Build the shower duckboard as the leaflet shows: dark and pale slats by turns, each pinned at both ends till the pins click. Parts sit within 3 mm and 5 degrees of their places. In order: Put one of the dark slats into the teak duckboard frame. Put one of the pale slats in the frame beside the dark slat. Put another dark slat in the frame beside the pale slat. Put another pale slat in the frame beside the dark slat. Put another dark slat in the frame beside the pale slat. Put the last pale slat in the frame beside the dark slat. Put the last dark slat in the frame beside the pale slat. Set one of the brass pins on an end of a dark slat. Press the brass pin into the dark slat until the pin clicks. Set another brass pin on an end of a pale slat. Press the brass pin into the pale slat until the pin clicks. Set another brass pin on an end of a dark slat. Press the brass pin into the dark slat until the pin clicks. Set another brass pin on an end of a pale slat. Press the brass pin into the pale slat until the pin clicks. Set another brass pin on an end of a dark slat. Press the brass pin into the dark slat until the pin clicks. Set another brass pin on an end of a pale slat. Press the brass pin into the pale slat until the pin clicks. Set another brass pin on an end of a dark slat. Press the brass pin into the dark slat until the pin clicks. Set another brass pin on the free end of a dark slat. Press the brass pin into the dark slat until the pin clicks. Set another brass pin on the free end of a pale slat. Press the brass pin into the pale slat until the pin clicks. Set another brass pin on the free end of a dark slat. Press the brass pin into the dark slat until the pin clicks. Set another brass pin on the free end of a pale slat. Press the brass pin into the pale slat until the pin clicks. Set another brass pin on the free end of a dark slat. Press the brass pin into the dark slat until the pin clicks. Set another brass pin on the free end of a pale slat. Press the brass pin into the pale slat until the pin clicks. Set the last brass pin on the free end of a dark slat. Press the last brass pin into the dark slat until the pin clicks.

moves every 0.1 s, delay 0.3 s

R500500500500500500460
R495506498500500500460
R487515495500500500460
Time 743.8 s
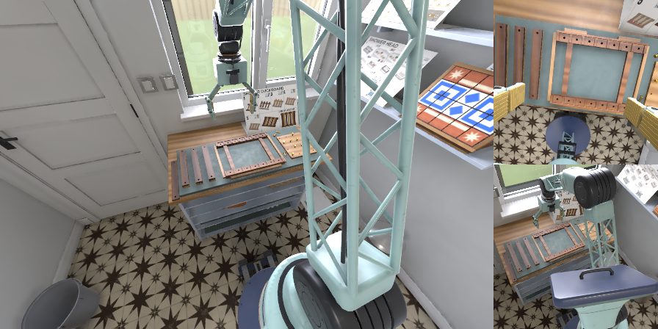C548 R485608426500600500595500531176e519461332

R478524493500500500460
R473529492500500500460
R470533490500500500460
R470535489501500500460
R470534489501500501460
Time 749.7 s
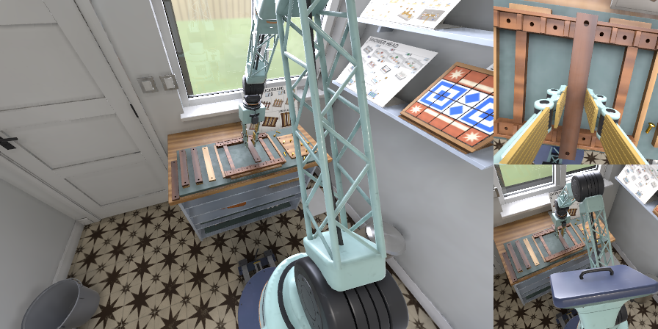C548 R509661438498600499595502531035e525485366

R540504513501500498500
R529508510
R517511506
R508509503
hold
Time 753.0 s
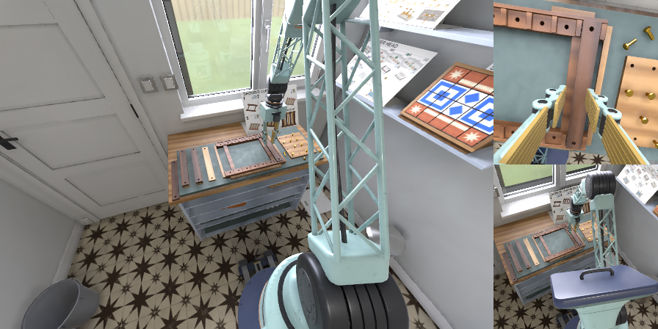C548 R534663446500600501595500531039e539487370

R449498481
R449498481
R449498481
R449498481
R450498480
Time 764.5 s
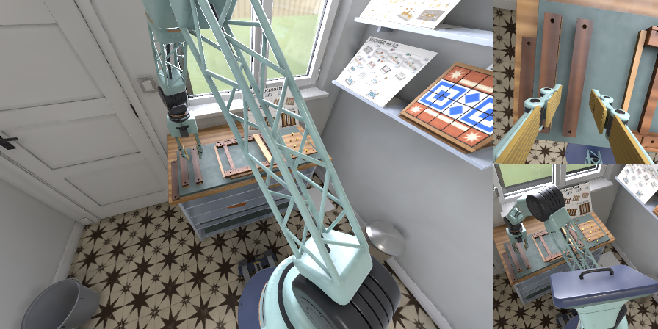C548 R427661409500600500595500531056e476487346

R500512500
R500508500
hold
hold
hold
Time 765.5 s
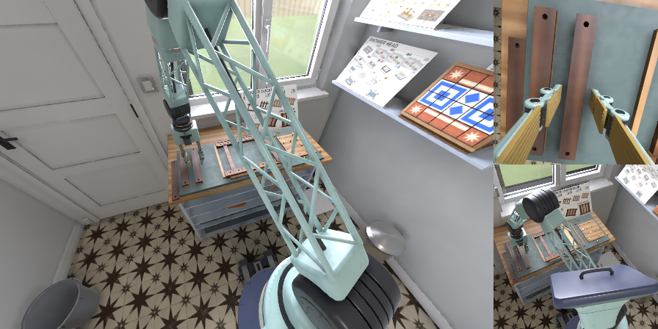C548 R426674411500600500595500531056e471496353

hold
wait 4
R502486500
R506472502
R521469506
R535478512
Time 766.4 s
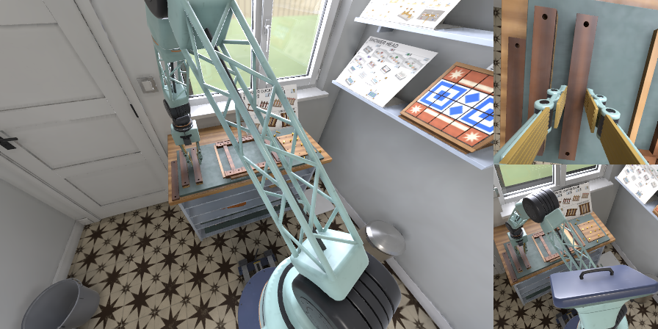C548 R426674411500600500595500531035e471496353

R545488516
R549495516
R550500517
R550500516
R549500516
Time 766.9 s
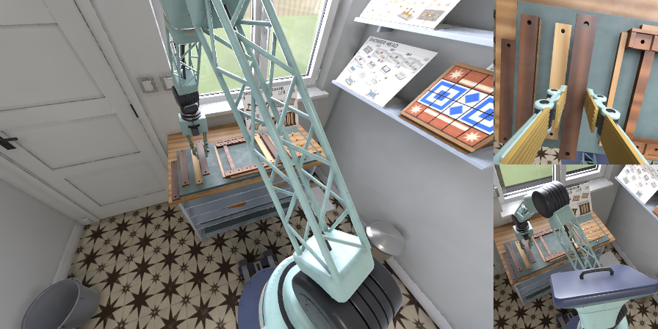C548 R437662415499600501595501531035e483487351

R549500516
R550500516
R550500516
R549500516
R549500516
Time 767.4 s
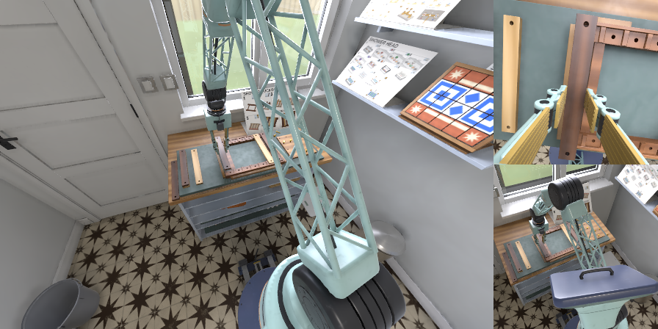C548 R468661425498600500595502531035e500485358

R549500517
R549500517
R547501516
R542504514
R531509510
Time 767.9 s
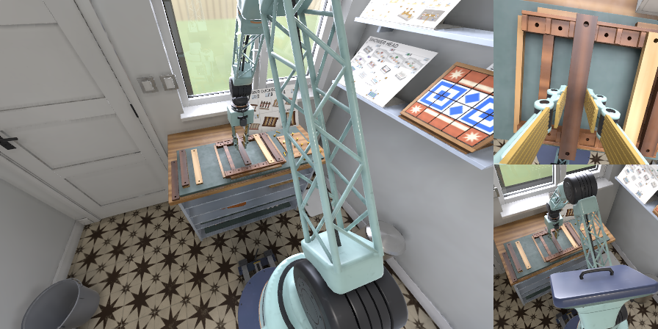C548 R492661433498600500595502531035e516484363

R519513506
R508509503
hold
hold
R500500500
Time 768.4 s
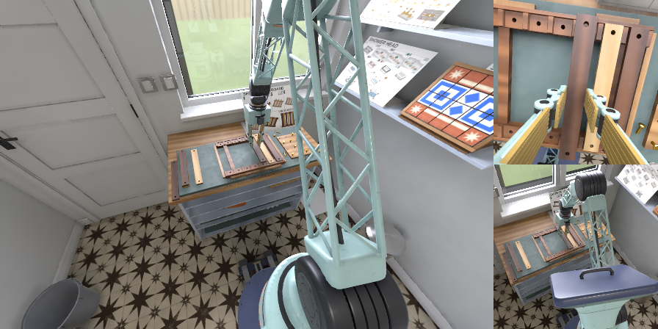C548 R514664440498600499595502531035e528487369

R500501500499500500500
R500505500498500500500
R500509500497500499500
R500510500
R500508500
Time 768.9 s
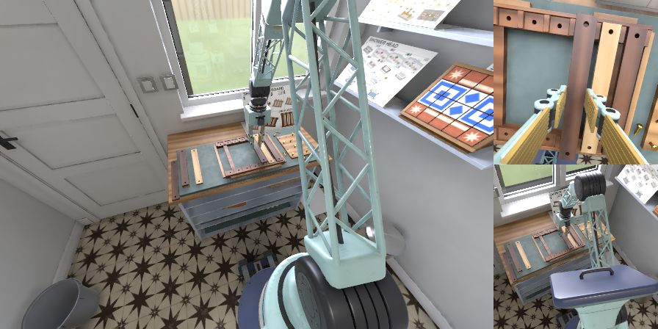C548 R515666440500600500595500531035e527488369

R500505500
R500504501501500500500
R500504500502500501500
R500504500503500501500
R500503499
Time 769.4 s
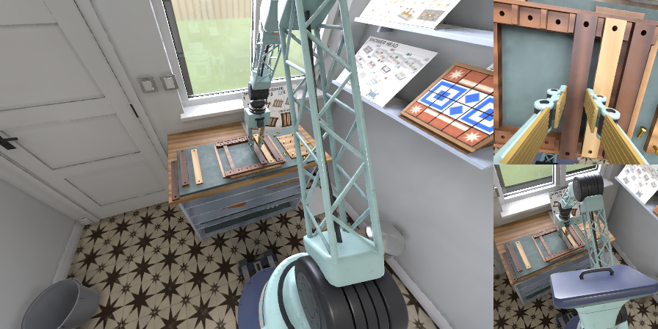C548 R515670440501600497595500531035e527491373

hold
hold
R500501500500500500510
R500501500500500500504
hold
hold
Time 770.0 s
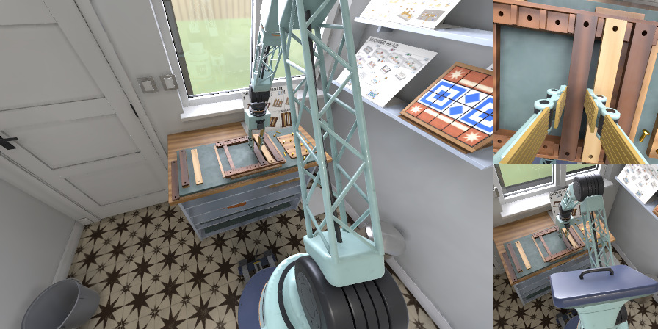C548 R515672440500600500595500531035e527491372

hold
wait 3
R498487499
R493474497
R479471491
R465479487499500500517
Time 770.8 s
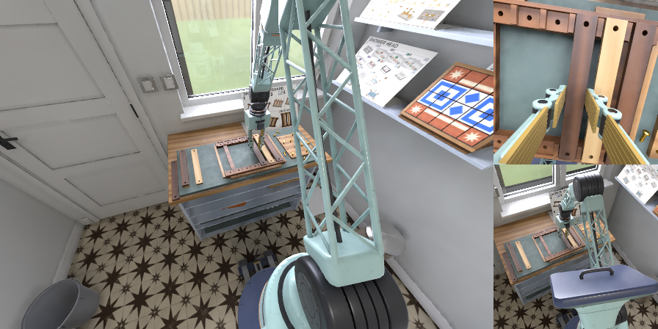C548 R515672440500600500595500531039e527491372

R456488483
R454495482
R452498482
R452498482
R453498482
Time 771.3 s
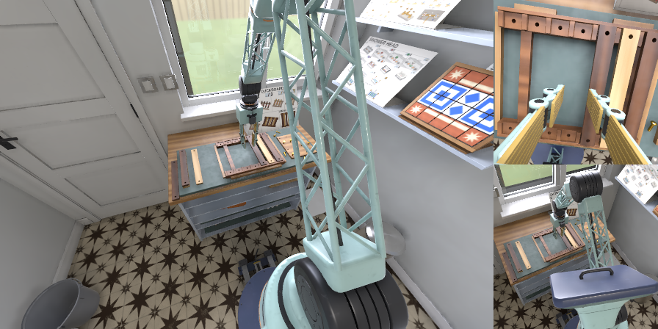C548 R502660435500600500595500531054e519483363

R453498482
R452498482
R453498482
R453499482
R453498481
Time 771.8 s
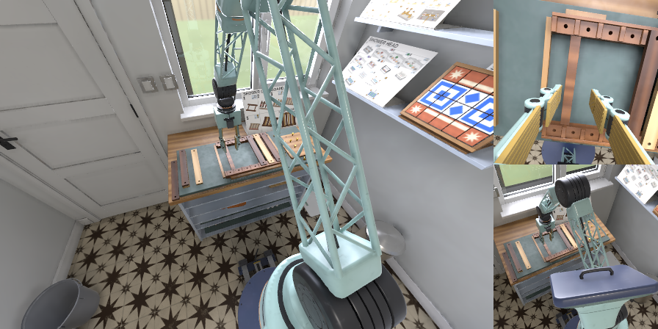C548 R475659425501600500595499531056e503482356

R453498481
R453498482
R455498483
R459499485
R467499487
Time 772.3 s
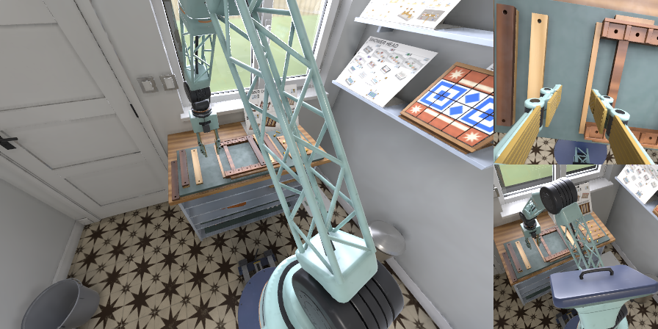C548 R452658416501600500595499531056e488483350

R475499491
R488500495
hold
hold
hold
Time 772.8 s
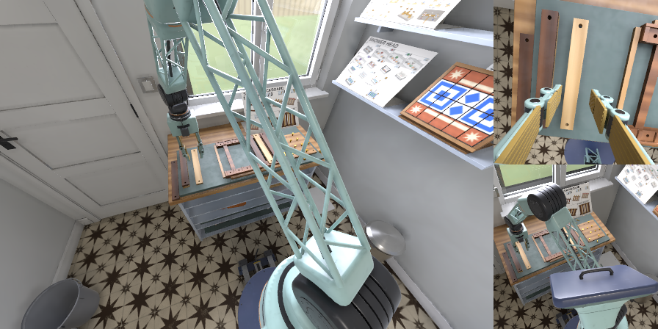C548 R430657407501600500595499531056e477485344

R498512505
R497525509
R496534510
R498532508
R499527505
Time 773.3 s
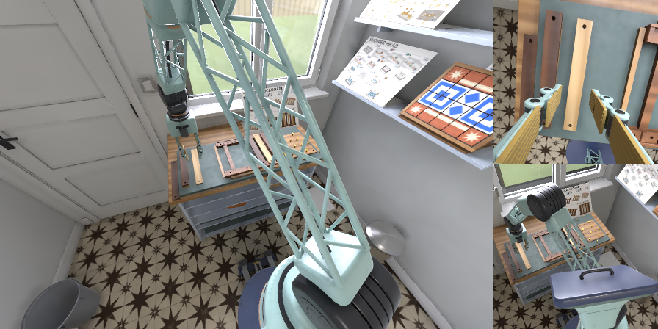C548 R427659408500600500595500531056e476486346

R500520502
R500512500
R500508500
R500504500
hold
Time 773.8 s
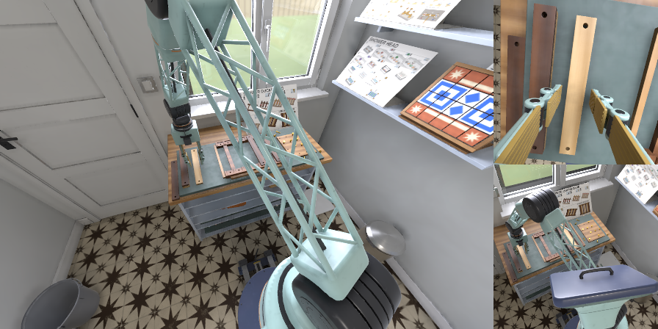C548 R427674411500600499595500531056e471497354

hold
R500500500500500500460
R500500500500500500460
R500500500500500500460
R500500500500500500460
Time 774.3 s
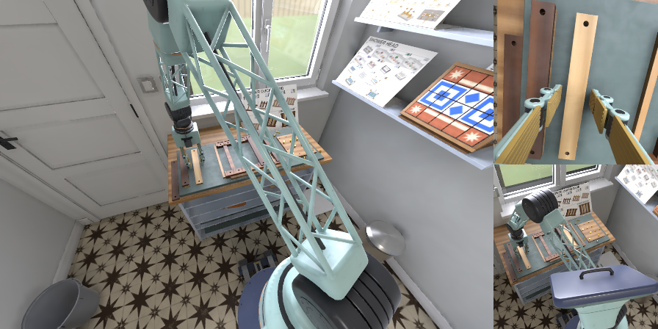C548 R427677411500600500595500531056e470498354

R500500500500500500490
R500500500500500500490
R500500500500500500490
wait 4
R501485500
R504470501
R516464505
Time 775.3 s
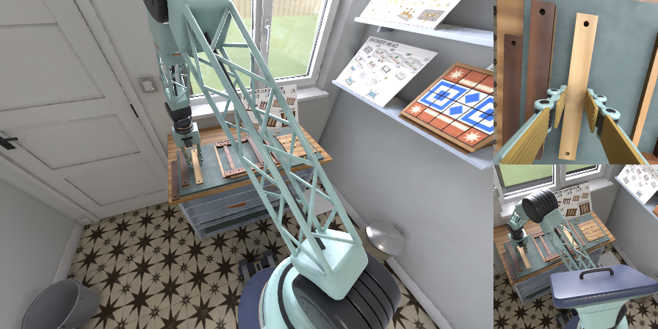C548 R427677411500600500595500531035e470498354

R529470511
R542481514
R548492516
R550500517
R550500517
